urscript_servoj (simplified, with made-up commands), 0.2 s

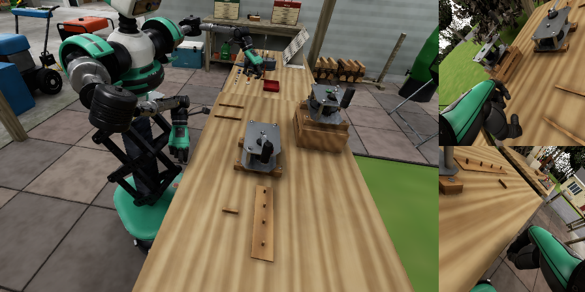R joints 99 37 -118 131 61 -104 159, 349 -161 856, -1 0 -100, 47 -88 0, 0, tips 12 46 123, 17 53 125, 3 49 123, -9 40 61, -21 40 55. L joints 77 97 -66 118 94 -57 1, 449 370 1023, 0 1 -100, -94 34 0, 21, tips 17 -22 107, 17 -72 108, 6 -44 74, -10 -40 66, -22 -39 59. Torso joints 260. Base. Camera 697 -725 1447, -27 74 -62, 92 38 5
right: servoj([1.7326, 0.6449, -2.0608, 2.2891, 1.0635, -1.8094, 2.7798])
right: rq_move(255)
right: set_thumb([0.012, 0.046, 0.123])
right: set_index([0.017, 0.053, 0.125])
right: set_middle([0.003, 0.049, 0.123])
right: set_ring([-0.009, 0.040, 0.061])
right: set_little([-0.021, 0.040, 0.055])
left: servoj([1.3452, 1.6962, -1.1441, 2.0509, 1.6390, -0.9890, 0.0175])
left: rq_move(199)
left: set_thumb([0.017, -0.022, 0.107])
left: set_index([0.017, -0.072, 0.108])
left: set_middle([0.006, -0.044, 0.074])
left: set_ring([-0.010, -0.040, 0.066])
left: set_little([-0.022, -0.039, 0.059])
set_torso([0.260])
set_base([0.000, 0.000, 0.0000])

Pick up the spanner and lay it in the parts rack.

right: servoj([1.7323, 0.6418, -2.0601, 2.2908, 1.0647, -1.8127, 2.7840])
right: rq_move(254)
right: set_thumb([0.019, 0.072, 0.109])
right: set_index([0.019, 0.037, 0.118])
right: set_middle([0.005, 0.038, 0.117])
right: set_ring([-0.009, 0.040, 0.059])
right: set_little([-0.021, 0.040, 0.053])
left: servoj([1.3453, 1.7021, -1.1455, 2.0529, 1.6433, -0.9848, 0.0140])
left: rq_move(200)
left: set_index([0.016, -0.072, 0.108])
left: set_little([-0.021, -0.039, 0.059])
set_base([-0.020, 0.023, 0.0584])
